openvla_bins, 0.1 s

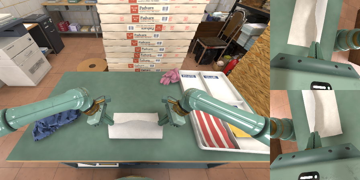R 130 165 554, -50 63 59, 0 -69 73, 2. L -120 163 552, 49 63 59, 0 68 -73, 2. Base. Head 0 48. Camera 1455, 0 -67 -74

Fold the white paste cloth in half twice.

128 124 135 117 128 128 1 129 123 135 117 128 128 1 128 128 128 128 128
